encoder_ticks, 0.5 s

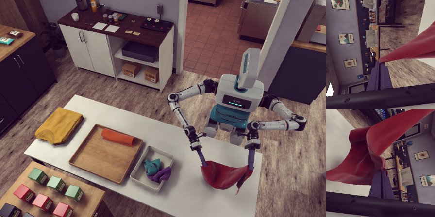R joints 80 51 -90 99 69 -16 -48, 644 -94 261, 67 65 -37, 56 -10 83, 2. L joints 116 31 -98 98 45 -77 -2, 675 159 467, 92 15 -37, -35 -15 -93, 2. Torso joints 403. Base. Camera 1398 -111 1721, -59 -23 -77, -36 93 -1
2961,2628,1028,3171,2835,1867,1502,2,3363,2406,932,3169,2560,1170,2022,2,403,0,0,2048

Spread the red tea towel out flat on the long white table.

3024,2626,1057,3172,2735,1687,1574,0,3340,2443,925,3170,2566,1234,1965,2,403,0,0,2048
